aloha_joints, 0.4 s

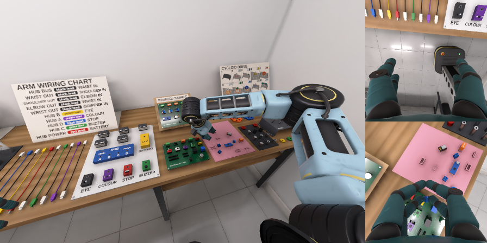R joints 109 48 -112 113 -107 98 38, 484 -282 887, 22 -48 -85, -91 -41 0, 0, tips 19 -7 130, 19 7 130, -19 13 132, -19 -12 132. L joints 101 90 -74 125 -74 112 -52, 333 359 991, 0 0 -100, 0 -100 0, 112, tips 19 66 131, 19 -66 131, -19 -66 131, -19 66 131. Torso joints 590. Base. Camera 133 -30 1301, 72 -27 -63, -35 -94 0
[1.770, 1.572, -1.298, 2.186, -1.287, 1.953, -0.903, 1.00, 0.019, 0.066, 0.131, 0.019, -0.066, 0.131, -0.019, -0.066, 0.131, -0.019, 0.066, 0.131, 1.894, 0.844, -1.951, 1.964, -1.867, 1.708, 0.655, 0.00, 0.019, -0.007, 0.130, 0.019, 0.007, 0.130, -0.019, 0.013, 0.132, -0.019, -0.012, 0.132, 0.590, 0.000, 0.000, 0.000]

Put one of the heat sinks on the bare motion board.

[1.771, 1.573, -1.297, 2.186, -1.285, 1.953, -0.903, 1.00, 0.019, 0.066, 0.131, 0.019, -0.066, 0.131, -0.019, -0.066, 0.131, -0.019, 0.066, 0.131, 1.847, 0.455, -1.961, 1.609, -1.580, 1.804, 1.094, 0.00, 0.019, -0.006, 0.130, 0.019, 0.004, 0.129, -0.019, 0.005, 0.129, -0.019, -0.005, 0.129, 0.590, 0.000, 0.000, 0.000]
